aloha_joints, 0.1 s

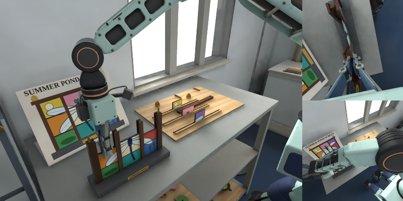R joints -20 52 32 80 -29 57 -23, 480 375 126, 0 0 -100, -99 16 0, 5. Torso joints 379. Base. Camera 83 585 504, 62 -63 -46, -72 -69 -3
[-0.355, 0.903, 0.552, 1.396, -0.513, 0.991, -0.393, 0.03, 0.379, 0.000, 0.000, 0.000]

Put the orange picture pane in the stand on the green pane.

[-0.356, 0.902, 0.551, 1.400, -0.514, 0.987, -0.391, 0.15, 0.379, 0.000, 0.000, 0.000]
